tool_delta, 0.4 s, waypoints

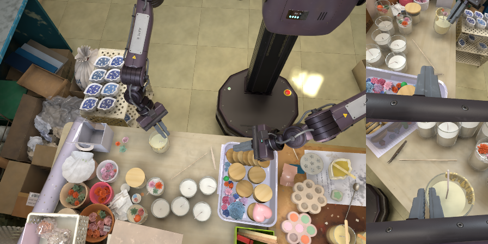R -132 1027 380, 44 77 -47, -73 1 -68, 6. L 133 929 286, -76 64 2, 3 0 100, 0. Camera 1143, -5 92 39, 100 6 0

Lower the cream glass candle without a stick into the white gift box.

R502498500500500499494 L501500501
